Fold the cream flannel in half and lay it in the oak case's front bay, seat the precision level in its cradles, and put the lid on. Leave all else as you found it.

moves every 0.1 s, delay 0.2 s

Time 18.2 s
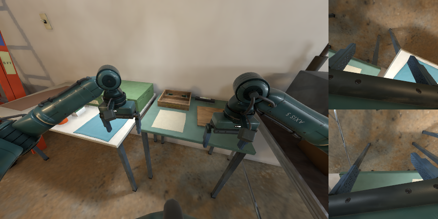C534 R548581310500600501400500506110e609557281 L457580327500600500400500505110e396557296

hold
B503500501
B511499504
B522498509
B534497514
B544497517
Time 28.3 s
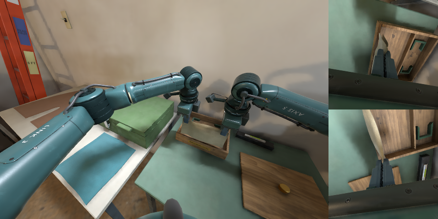C534 R559583330510598517548481586002e613546279 L524583348510598517547480586002e450540312

R512502517507500497500 L512502519507500496500e509502499
R506501508504500498500 L507501508
hold
L501501500501500500500
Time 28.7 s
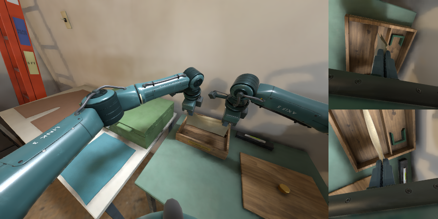C534 R566584343517594530546466582002e614546279 L532584362517594530545466582002e456541311

hold
hold
hold
hold
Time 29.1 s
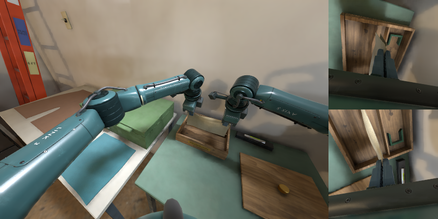C534 R567585343518593531546464582002e614546279 L533584362517593532545464582002e457541311

hold
hold
hold
hold
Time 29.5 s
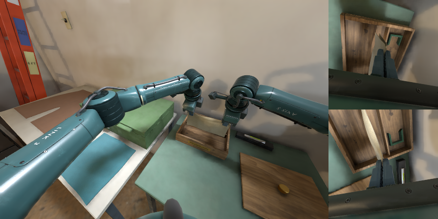C534 R567585343518593531546464582002e614546279 L532584362517593532545464582002e457541311

hold
hold
hold
hold
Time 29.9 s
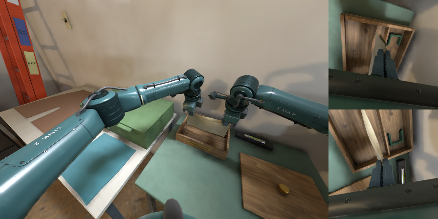C534 R567585343518593531546464582002e614546279 L532584362517593532545464582002e457541311

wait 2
R502501503 L501501503
R504502507 L504503508
R507505514 L508506514
R510509519 L510510518
R508519515 L507519515
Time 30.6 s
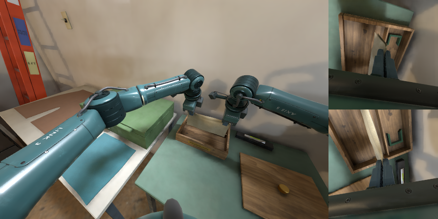C534 R568585345518593531546464582002e614546279 L533585364517593531545464582002e458541310

R504527508501499499500 L503527509
R499530499 L498530500
R496527493502500499500 L496528493502500499500
R493523488503500499500 L493524488503500498500
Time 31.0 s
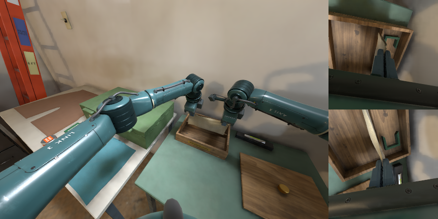C534 R571592351518593531545464582002e613549280 L536592370517593531545464582002e466545308

R492521484503500498500 L492522485503500498500
R492520484503500498500 L491519484503500498500e474509505
R492520485503500498500 L490519483503500498500
R492518486503500499500 L490517484503500498500
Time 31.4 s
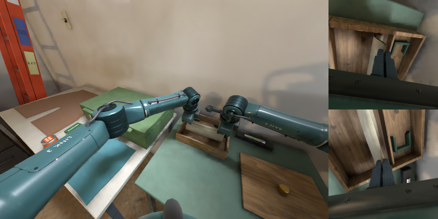C534 R568603346520592534544460581002e614554277 L534603365519592535544460581002e457552310

R492515487503500499500 L491515486502500499500
R494511490502500499500 L494510490502500499500
R496507494501500499500 L497506494
R498503497 L499503497
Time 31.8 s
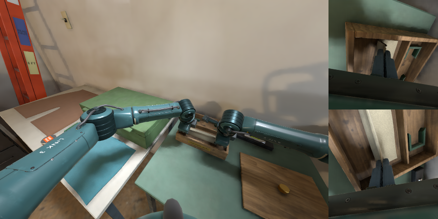C534 R565610340521590538543456579002e615557276 L530610359521590539543456579002e448555311

hold
hold
hold
R501500500501500500514 L500500500500500500514
R501500500501500500511 L500500500500500500511
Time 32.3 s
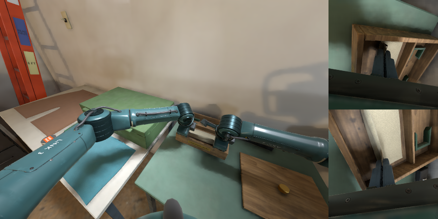C534 R564612338522589539543455578002e614558276 L529612357522589540543455578002e446556311

hold
hold
L500499500
R499498499 L499498499
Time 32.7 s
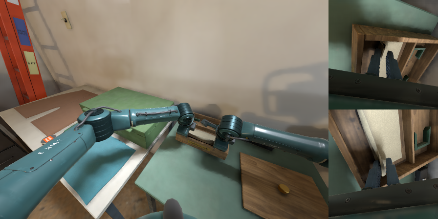C534 R564612338522589540543454578013e615558275 L529612357522589539543455578013e446556311

R498494498 L498495498
R497489497 L498490497
R497485495499500500500 L498485494
R496480493496500502500 L496479493497500502500
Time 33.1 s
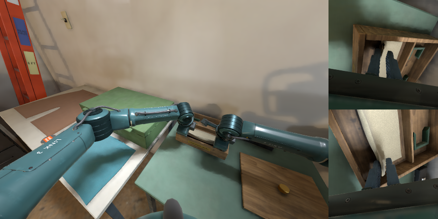C534 R563610338522589540543454578013e615558275 L528610356522589540543455578013e445556311

R495475492493500504500 L495475492493500504500
R496475493491500505500 L496475494490500505500
R497478495490500505500 L498478496490500506500
R497485497492500504500 L499484497492500505500
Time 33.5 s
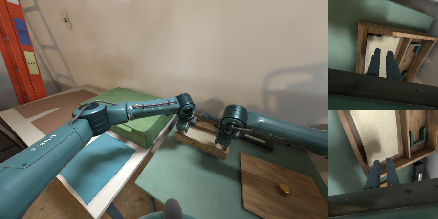C534 R562601335519592534544461581013e615555276 L527601354519592534544461581013e444551312

R498491498495500503500 L499490497495500503500
R499496499
hold
R500500500
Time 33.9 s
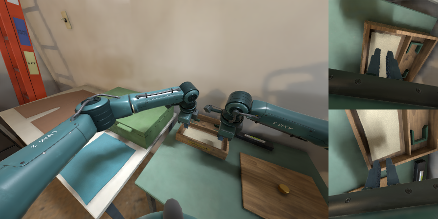C534 R561595334514596525546472584013e614552277 L526595352513596524546472584013e449547312

hold
R501500500500500500540 L499500500500500500540
R506500501499501500540 L494498497499500501540
R513500502498501501540 L486496493498500501540
R526500505497501502540 L474494486497500502538e475495502
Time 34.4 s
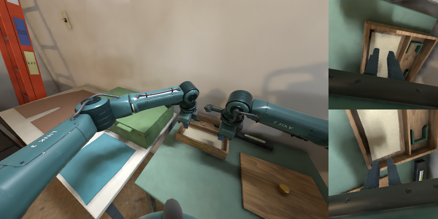C534 R561595334514596524546472584021e614551277 L526595352513596524546473584023e449547312

R538500507495502503500 L463492480495500502500e463494501
R546500508494503504500 L453490475494500503500e456493499
R549499510494503504500 L447489473493500504500
R550499510494503504500 L444487471493500504500
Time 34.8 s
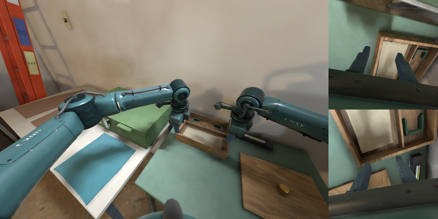C534 R573595336511598518549479584057e618551273 L513592346511598519547478586059e439545312

R550499510493503504500 L444486470492500504500
R551501510493503504500 L444486471492500505500
R549503510494502503500 L445486472493500505500
R544506508495502503500 L447488473493500504500
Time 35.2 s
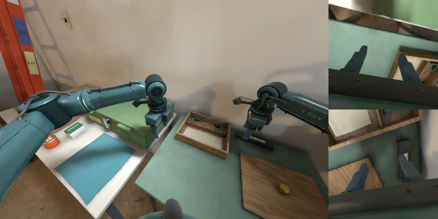C534 R595595340505600508554490584065e621549268 L491587333505599510548489587065e418543309

R536510506496502502500 L450491474494500503500e459496478
R524516504497501501500 L458495479496500502500e463497478
R514520502 L465498483e471499480
R506517501 L476500489498500501500e480499485
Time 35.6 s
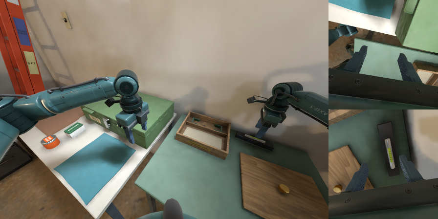C534 R612598343501600501557499582065e621549269 L469582322501600502548498588065e400542301

R502512500500500500500 L486500494
R500505500 L494499498
hold
R500500500
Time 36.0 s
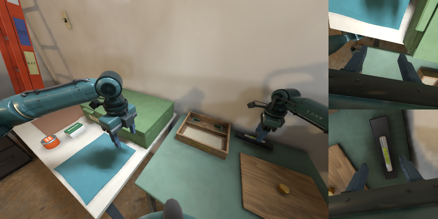C534 R614605344500600500556500583065e620551269 L460582318500600500548500588065e391541294

hold
R500501501
R501504502
R501508504
R502514505
R502520504
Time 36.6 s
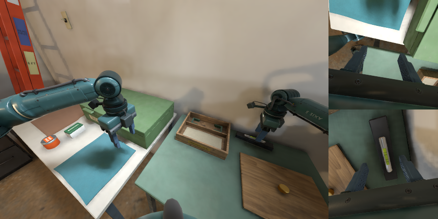C534 R614605344501600500556500583065e620552269 L460582318500600500548500588065e390541294

R501523502
R500522501
R500517501
R500510500
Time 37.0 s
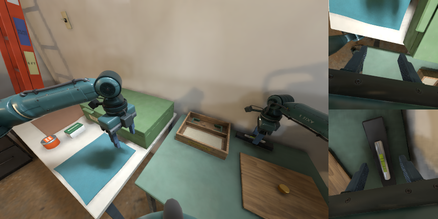C534 R615613346500600500556500583065e618554271 L460582318500600500548500588065e390541294

R500505500
hold
hold
hold
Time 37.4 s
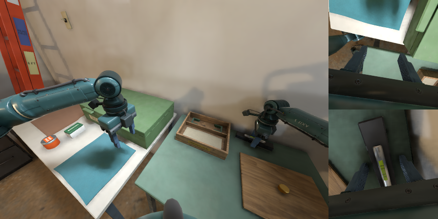C534 R615618346500600500556500583065e618556271 L460582318500600500548500588065e390541294

R500499500500501500460
R500499500500501500460
R500500500500500500460
R500500500500500500460
R500500500500500500460
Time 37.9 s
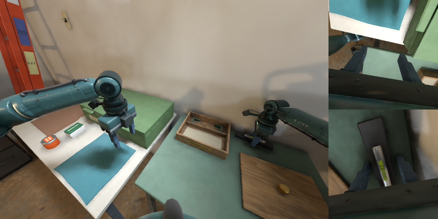C534 R615618346501600500557500582051e618556271 L460582318500600500548500588065e390541294

R500500500500500500462
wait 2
R500497500
R501492500
R501482500
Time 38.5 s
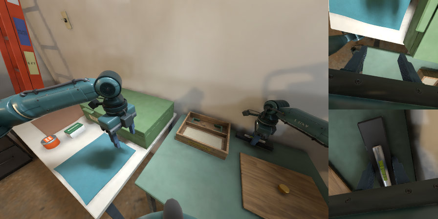C534 R615618346500600500557500582036e618556271 L460582318500600500548500588065e390541294

R500468501
R497456502
R495450502
R486456506500499500500
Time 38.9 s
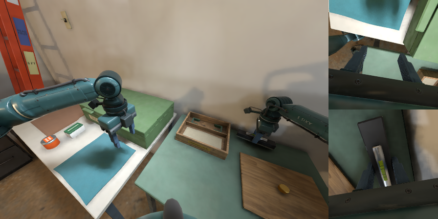C534 R615612346501600500557500582036e618554271 L460582318500600500548500588065e390541294

R474469512500498500500
R462482517500497500500
R459491518500497500500
R457495519500498500500
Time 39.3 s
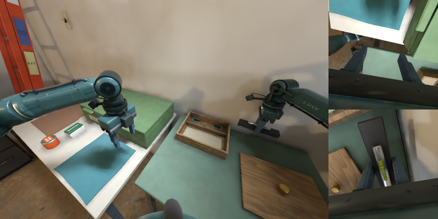C534 R609596348501600500556500583036e617549274 L460582318500600500548500588065e390541294

R457497520500498500500e477496525
R456496520500497500500e475496524
R456495519501497500500e474497523
R456495518501497500500e473498521
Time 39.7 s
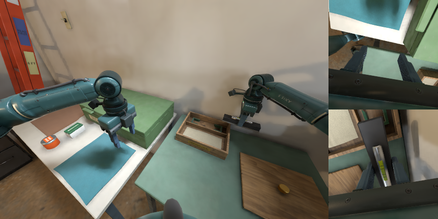C534 R592594356501600499553500585036e608548284 L460582318500600500548500588065e390541294

R463495517e474496518
R471496513500498500500
R480496508
R489497504
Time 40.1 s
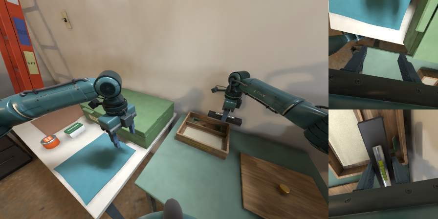C534 R574593364501600500550500587036e597547293 L460582318500600500548500588065e390541294

hold
hold
R500497499
hold
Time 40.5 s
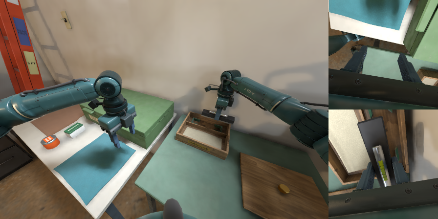C534 R569593366501600499549500587036e592547296 L460582318500600500548500588065e390541294

R498499501
R496502504
R492507509
R487513515
R484520517
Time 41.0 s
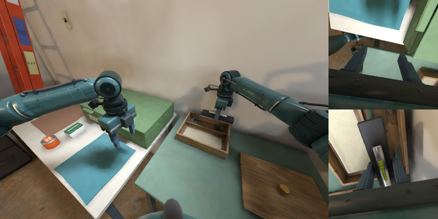C534 R568594367501600500549500587036e591547296 L460582318500600500548500588065e390541294

R486524515
R492526511
R498525505
R500522501
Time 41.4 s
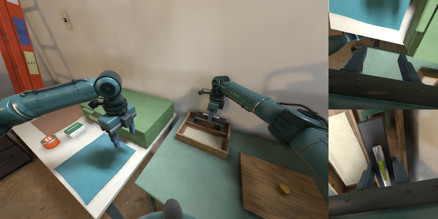C534 R562603373501600499549500587036e580550301 L460582318500600500548500588065e390541294

R500515500
R499509500
R500507499
R500505499
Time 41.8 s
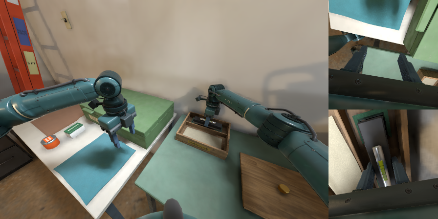C534 R562613375501600500549500587036e576554302 L460582318500600500548500588065e390541294

R500502500
hold
hold
R500503500500500500515
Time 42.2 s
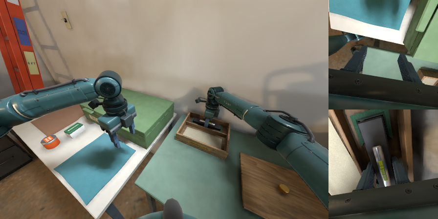C534 R562616375501600500549500587036e576555302 L460582318500600500548500588065e390541294

R501503500500500500508
R500502500
R500499500
R499498500 L500500500
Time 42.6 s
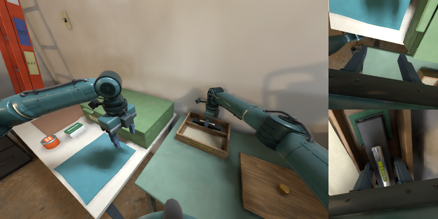C534 R562616375500600500549500587044e576555302 L460582318500600500548500588065e390541294

R500497500
R500494500
R500490500
R500480500
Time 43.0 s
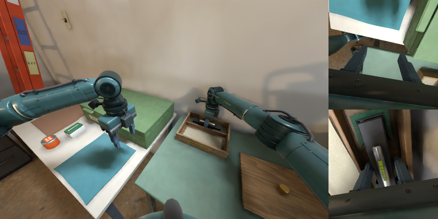C534 R562615375501600500549500587044e576555302 L460582318500600500548500588065e390541294

R501471499
R502463498
R503462494
R508469482
